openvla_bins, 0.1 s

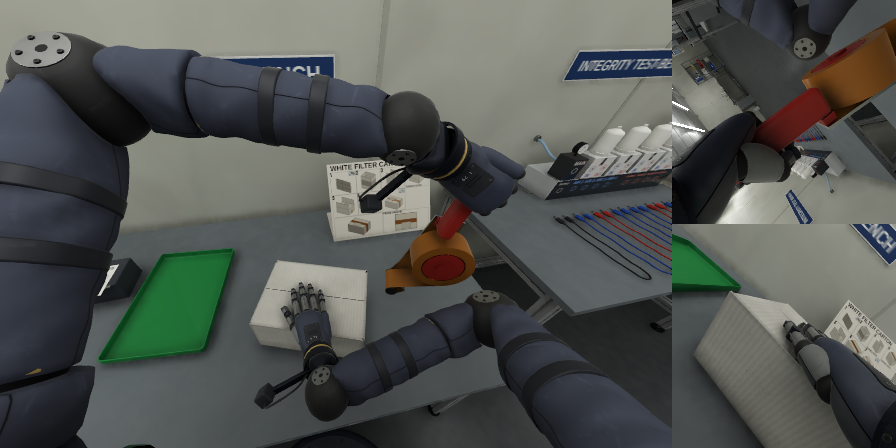R -78 272 576, -11 45 89, -27 -87 41, 31, tips 54 104 75, 27 145 95, 4 155 99, -18 146 95, -40 123 86. L 240 -66 383, 54 -25 81, -67 -70 23, 0, tips 35 -61 104, 19 -34 73, 6 -33 71, -9 -30 67, -20 -29 65. Base. Head 7 41. Camera 1413, 0 -75 -66

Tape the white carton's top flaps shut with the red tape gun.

128 128 128 128 128 128 44 128 128 128 128 128 128 128 128 129 129 128 128 128 128 128 133 139 137 129 125 132 0 128 128 128 128 128 128 128 128 128 128 128 128 128 128 128 128 128 128 128 128
